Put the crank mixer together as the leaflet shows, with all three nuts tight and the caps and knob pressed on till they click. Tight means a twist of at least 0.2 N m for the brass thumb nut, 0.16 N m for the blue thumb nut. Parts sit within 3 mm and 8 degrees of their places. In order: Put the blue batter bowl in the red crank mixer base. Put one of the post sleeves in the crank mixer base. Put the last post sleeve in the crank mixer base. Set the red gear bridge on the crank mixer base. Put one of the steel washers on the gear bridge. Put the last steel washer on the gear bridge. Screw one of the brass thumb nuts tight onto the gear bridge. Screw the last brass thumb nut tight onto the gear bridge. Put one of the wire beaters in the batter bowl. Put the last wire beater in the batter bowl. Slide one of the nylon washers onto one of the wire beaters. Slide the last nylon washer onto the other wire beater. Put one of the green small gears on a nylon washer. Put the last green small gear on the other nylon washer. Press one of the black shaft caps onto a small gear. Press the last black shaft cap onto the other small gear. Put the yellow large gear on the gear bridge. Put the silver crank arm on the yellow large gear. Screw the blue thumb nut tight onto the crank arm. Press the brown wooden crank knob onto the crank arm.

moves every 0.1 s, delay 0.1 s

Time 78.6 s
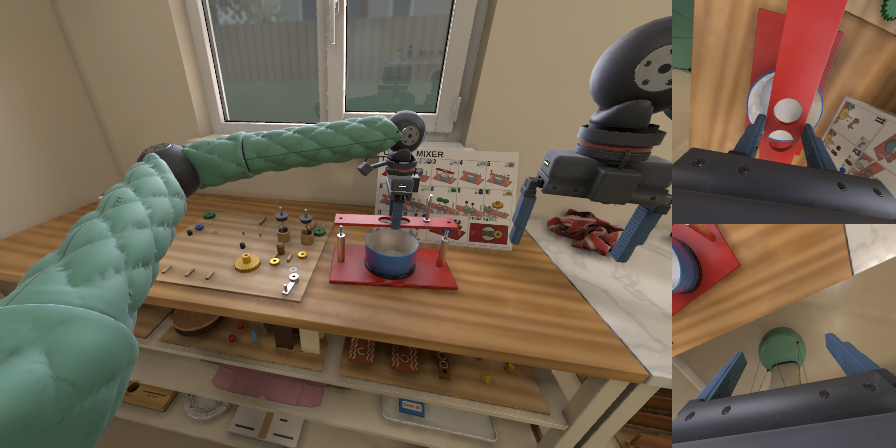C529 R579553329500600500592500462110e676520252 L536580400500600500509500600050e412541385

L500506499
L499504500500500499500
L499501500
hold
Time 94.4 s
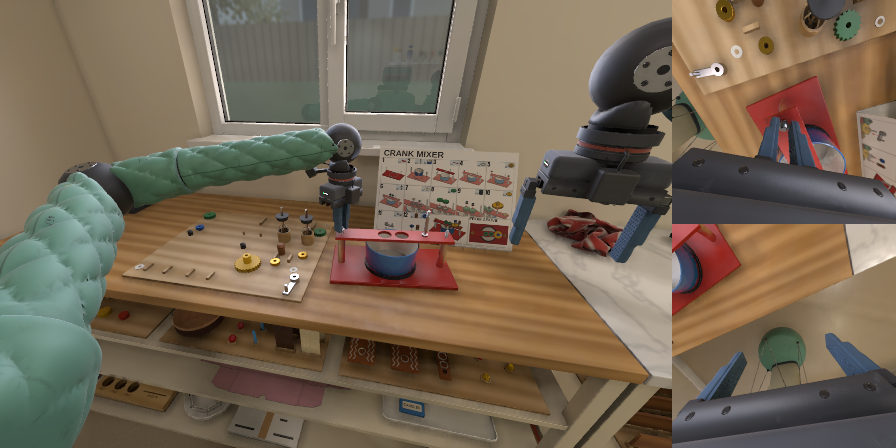C529 R579553329500600500592500462110e676520253 L503587404500600500567500574014e381548374

L500502499
L500500499
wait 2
L500499499500500500509
hold
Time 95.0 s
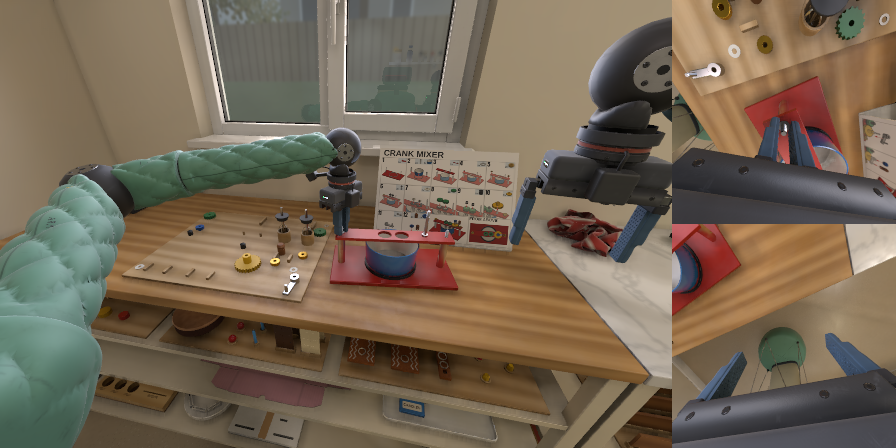C529 R579553329500600500592500462110e676520253 L503589404500600500567500574014e381548374

hold
hold
hold
hold
L500490499500500500505
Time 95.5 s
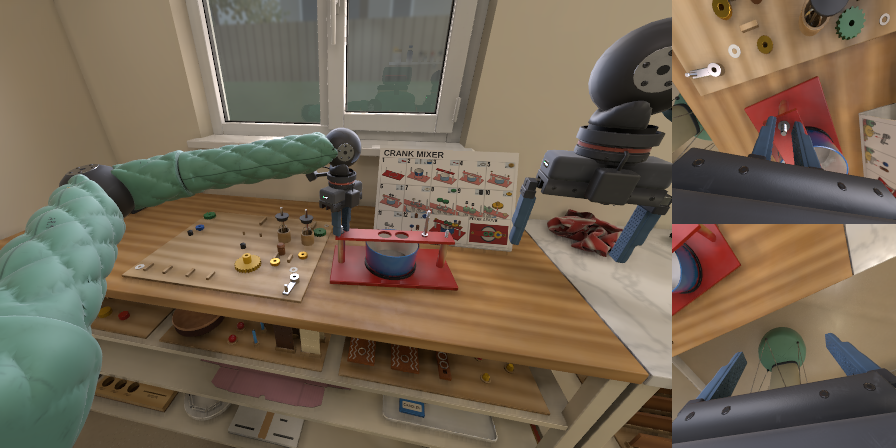C529 R579553329500600500592500462110e676520253 L503589404500600500567500574023e381548374

L500482499
L499478503
L498482509
L496490519
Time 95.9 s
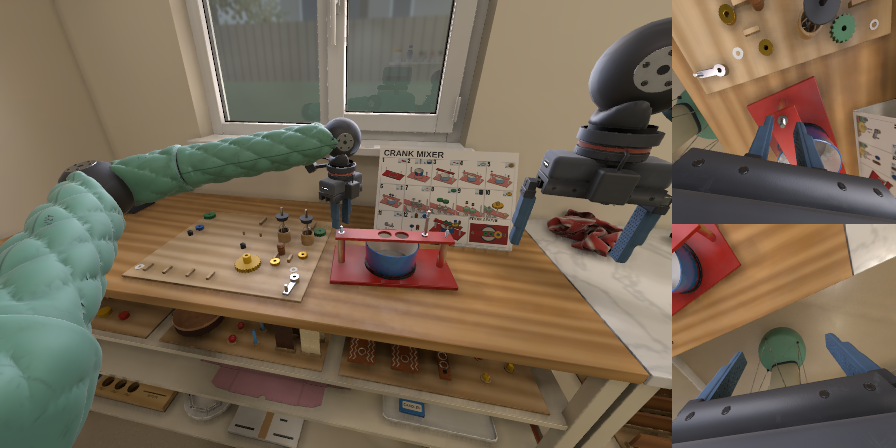C529 R579553329500600500592500462110e676520253 L502582406500600500567500574028e381546374

L494500528e506499503
L492509536
L491513541
L490518544
